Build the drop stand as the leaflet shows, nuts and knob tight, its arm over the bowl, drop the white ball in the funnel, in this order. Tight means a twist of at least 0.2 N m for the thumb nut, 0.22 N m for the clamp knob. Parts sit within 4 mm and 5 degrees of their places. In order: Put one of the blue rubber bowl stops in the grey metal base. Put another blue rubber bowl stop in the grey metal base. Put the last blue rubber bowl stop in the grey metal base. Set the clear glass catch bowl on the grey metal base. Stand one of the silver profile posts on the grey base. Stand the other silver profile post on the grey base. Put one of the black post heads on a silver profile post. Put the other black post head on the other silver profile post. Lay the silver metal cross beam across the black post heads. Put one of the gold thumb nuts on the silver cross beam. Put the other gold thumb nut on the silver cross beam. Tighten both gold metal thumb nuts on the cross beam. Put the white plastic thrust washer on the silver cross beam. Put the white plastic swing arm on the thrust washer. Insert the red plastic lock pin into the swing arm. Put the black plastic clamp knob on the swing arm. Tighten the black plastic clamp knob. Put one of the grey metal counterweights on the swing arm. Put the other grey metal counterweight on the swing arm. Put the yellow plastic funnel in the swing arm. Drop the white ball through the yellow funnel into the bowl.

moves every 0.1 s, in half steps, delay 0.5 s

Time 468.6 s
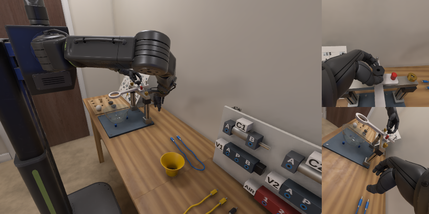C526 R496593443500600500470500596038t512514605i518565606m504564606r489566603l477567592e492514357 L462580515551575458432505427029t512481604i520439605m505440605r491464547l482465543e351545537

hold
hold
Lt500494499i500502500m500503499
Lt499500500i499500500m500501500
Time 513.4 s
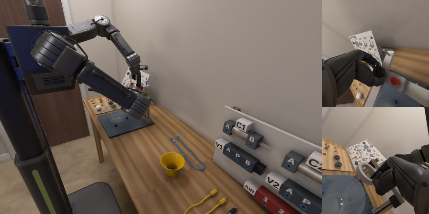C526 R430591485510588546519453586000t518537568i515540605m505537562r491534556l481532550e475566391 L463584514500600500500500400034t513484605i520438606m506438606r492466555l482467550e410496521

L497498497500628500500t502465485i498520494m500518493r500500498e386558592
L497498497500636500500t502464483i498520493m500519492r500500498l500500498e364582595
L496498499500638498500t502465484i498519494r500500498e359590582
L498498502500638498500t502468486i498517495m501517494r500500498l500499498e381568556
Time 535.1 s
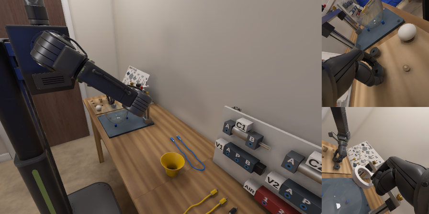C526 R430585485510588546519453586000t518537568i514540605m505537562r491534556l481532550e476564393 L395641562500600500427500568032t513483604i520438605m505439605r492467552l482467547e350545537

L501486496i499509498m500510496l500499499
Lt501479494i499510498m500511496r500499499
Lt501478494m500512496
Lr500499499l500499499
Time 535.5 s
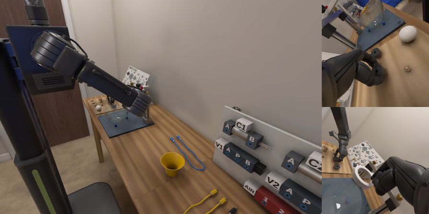C526 R429585485510588546519453586000t518537568i514540605m505537562r491534556l481532550e476564393 L395638562500600500427500568032t513483604i520439605m505439606r492467549l483467545e348545537

Li498510498r500499499
L503490495
L510478492
L523456487
L538430478
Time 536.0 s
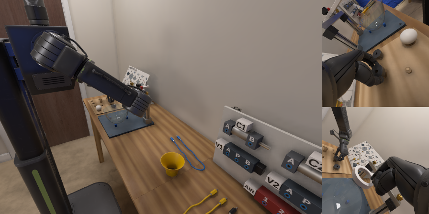C526 R430585485510588546519453586000t518537568i514540605m505537562r491534556l481532550e476564393 L395636562500600500427500568031t513482604i521439605m505439605r492465548l482466544e346543537

L553404471
L563388467
L569380464
L572378462
L572378461e500458508
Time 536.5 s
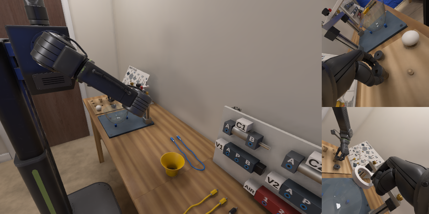C526 R429585485510588546519453586000t518537568i514540605m505537562r491534556l481532550e476564393 L397634561500600500427500568031t513483604i520439605m505439605r492464547l482465543e345541537

L574380461
L578388460
L588396454
L595406449
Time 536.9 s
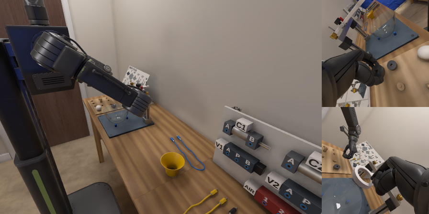C526 R429585485510588546519453586000t518537568i514540605m505537562r491534556l481532550e476564393 L406618557500600500427500568031t513483604i520439605m505439605r492464547l482465543e341533539

L602414445
L607422444
L609426442
L609426442e590488508
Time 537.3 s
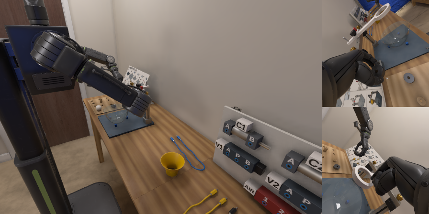C526 R430585485510588546519453586000t518537568i514540605m505537562r491534556l481532550e476564393 L418599551500600500427499568031t513483604i520439605m505439605r492464547l482465543e341527540

L609426440e591482504
L612426438e598476499
L612430438
L609446442
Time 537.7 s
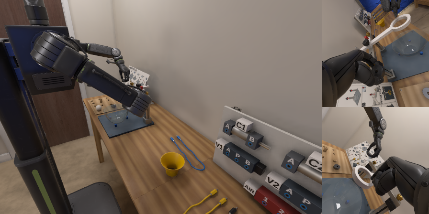C526 R430585485511588546519453586000t518537568i514540605m505537562r491534556l481532550e476564393 L434584543499600500427500568031t513483604i520439605m505439605r492464547l482465543e350525542

L602476447
L586510453
L565542463
L544552475t500478494
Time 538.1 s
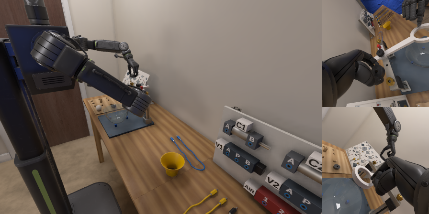C526 R430585485511588546519453586000t518537568i514540605m505537562r491534556l481532550e476564393 L453573534499600500427500568031t513483604i520439605m505439605r492464547l482465543e364523543

L523544487
L510528494
L501512496
hold
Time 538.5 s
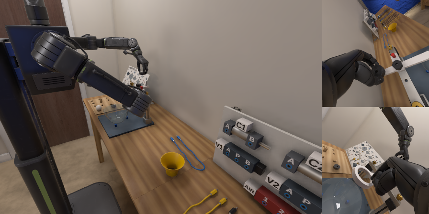C526 R430585485511588546519453586000t518537568i514540605m505537562r491534556l481532550e476564393 L470567525499600500427500568031t513483604i520439605m505439605r492464547l482465543e381521540

hold
L498500498
hold
hold
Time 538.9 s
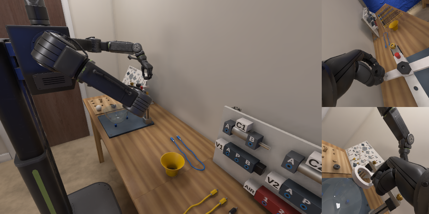C526 R430585485510588546519453586000t518537568i514540605m505537562r491534556l481532550e476564393 L476575522499600500427500568031t512482604i520440605m505439605r492464547l482465543e387525538

L497502495
L497504495
L497510495502500500500
L497512497
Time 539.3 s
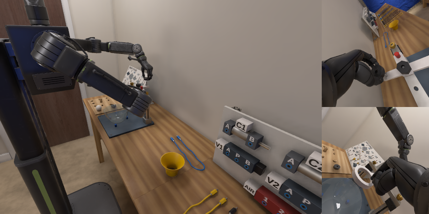C526 R430585485510588546519453586000t518537568i514540605m505537562r491534556l481532550e476564393 L476575522500600500427500568031t512482604i520440605m505439605r492464547l482465543e387525538

L498514498
L498516498
L498522498e505506497
L498530498e503508497
L498534498
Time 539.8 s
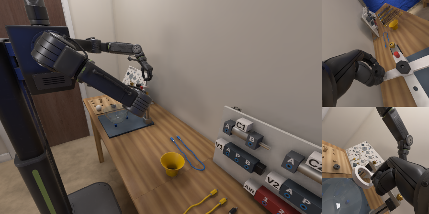C526 R430585485510588546519453586000t518537568i514540605m505537562r491534556l481532550e476564393 L476577522500600500427500568031t512482604i520440605m505439605r492464547l482465543e387526538

L498536498
L498528498
L498520498
hold
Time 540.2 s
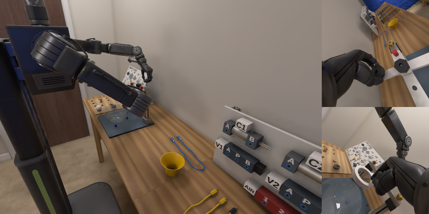C526 R430585485510588546519453586000t518537568i514540605m505537562r491534556l481532550e476564393 L475580522500600500427499568031t512482604i520440605m505439605r492464547l482465543e387527538

Lt502478494m501512496
hold
hold
R506490491 Lt501488497i499505499m500506498
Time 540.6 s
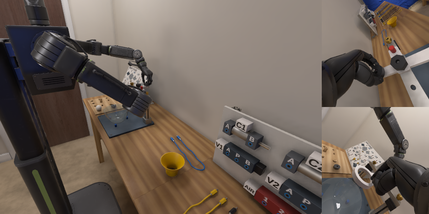C526 R430585485510588546519453586000t518537568i514540605m505537562r491534556l481532550e476564393 L475586522500600500427499568031t512482604i520440605m505439605r492464547l482465543e387529537

R515482479498500502500e520478484 L497498497t499500500i499500500m499500500
R534478456494498501500e536464457 L497492495t500501500i500499500m499499500
R553482434491496502500e547450424 L497480495t500501500i500498500m500499500
R573494411487494501500e550442386 L497454495t500502500i500498500m500498500
R584504398487492503500e543430360 L493430494t500503500i500497500m500498500
